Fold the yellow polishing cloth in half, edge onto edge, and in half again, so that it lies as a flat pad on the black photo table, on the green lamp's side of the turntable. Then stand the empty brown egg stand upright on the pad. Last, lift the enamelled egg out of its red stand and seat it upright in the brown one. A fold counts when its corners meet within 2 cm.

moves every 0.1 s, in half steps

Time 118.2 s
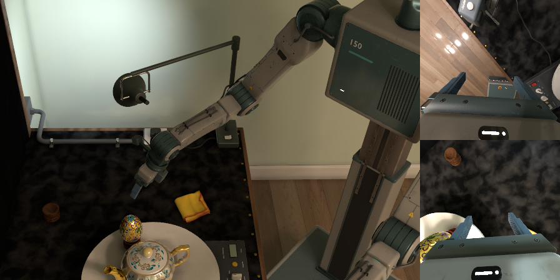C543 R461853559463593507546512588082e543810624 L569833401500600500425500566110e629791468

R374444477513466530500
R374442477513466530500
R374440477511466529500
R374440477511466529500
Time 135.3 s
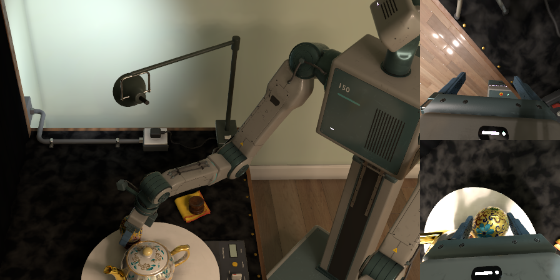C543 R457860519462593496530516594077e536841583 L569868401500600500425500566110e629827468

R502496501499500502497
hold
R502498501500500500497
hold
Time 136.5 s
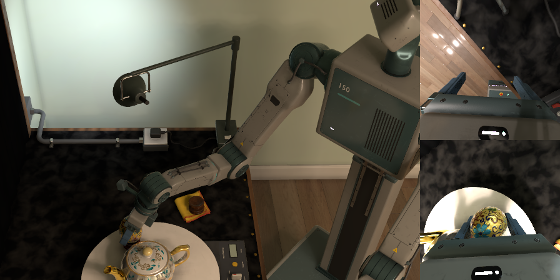C543 R457860519462593496530516594068e535841583 L569868401500600500425500566110e629827468

R521442516
R545454536
R567478555
R581498568
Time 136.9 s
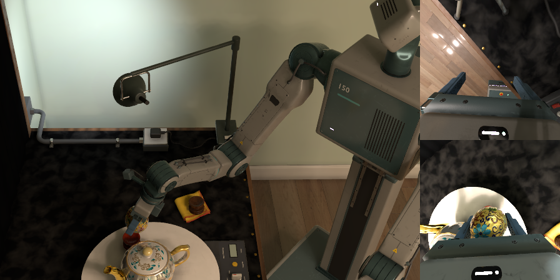C543 R463852523462592496530516594068e536843587 L569868401500600500425500566110e629827468

R588514576
R589518579
R589520580
R588520582
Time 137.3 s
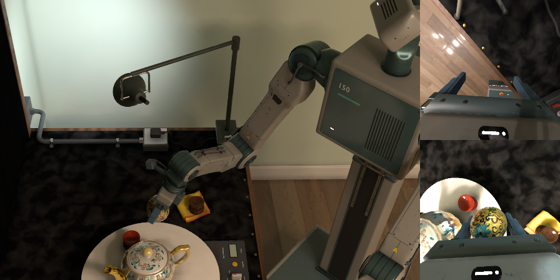C543 R478855536462592496530517594068e545848603 L569868401500600500425500566110e629827468

R586520586
R583520589
R579520591
R576520592
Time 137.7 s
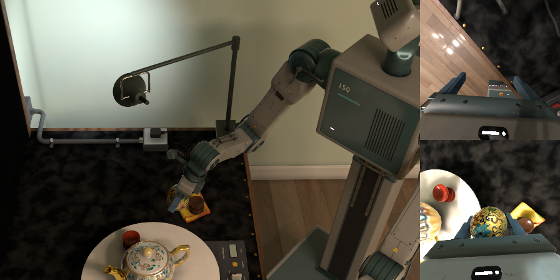C543 R491858549462592496530517594068e553849624 L569868401500600500425500566110e629826468

R573522591
R567528584
R550542563
R534552540
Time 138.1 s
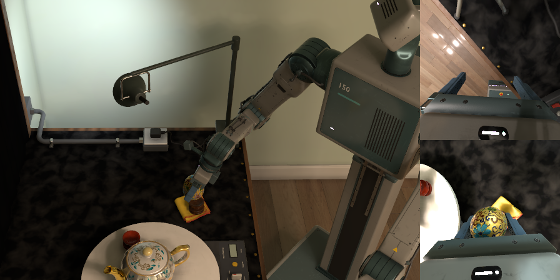C543 R504864566462592496530516594068e559843646 L569868401500600500425500566110e629826468

R518542519
hold
hold
hold
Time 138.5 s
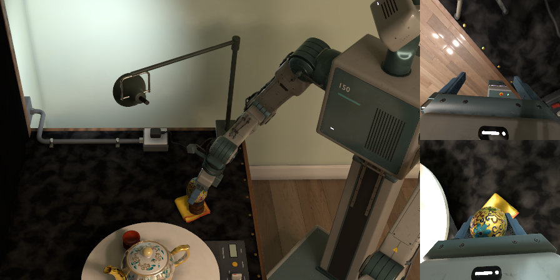C543 R505870568462593496530516594068e563843650 L569868401500600500425500566110e629826468

hold
R504504502
R504512502
R505518503
R504518502
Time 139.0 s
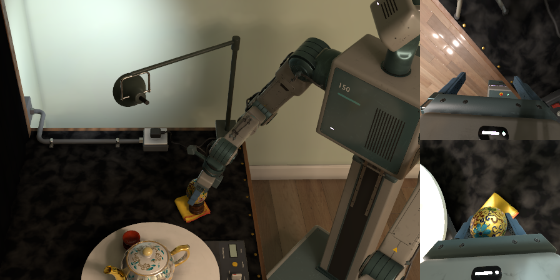C543 R506872568462593496530516594068e564843650 L569868401500600500425500566110e629826468

R504516502
R502514501
R502508501
R503502499499500502524
